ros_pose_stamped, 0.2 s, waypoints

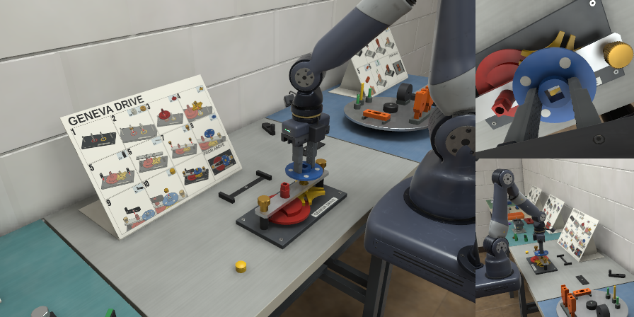R 345 121 962, 0 0 -100, -16 -99 0, 32. Base. Camera -114 807 1406, 63 -63 -46, -72 -69 -4
pose: {position: {x: 0.3449, y: 0.1212, z: 0.9620}, orientation: {x: 0.997, y: -0.081, z: 0.001, w: 0.002}}
gripper: {position: 0.0323}
base: {forward: 0.0000, left: 0.0000, turn_left: 0.000}

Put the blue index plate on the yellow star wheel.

pose: {position: {x: 0.3463, y: 0.1211, z: 0.9614}, orientation: {x: 0.997, y: -0.081, z: 0.001, w: 0.002}}
gripper: {position: 0.0000}
base: {forward: 0.0001, left: 0.0000, turn_left: 0.000}
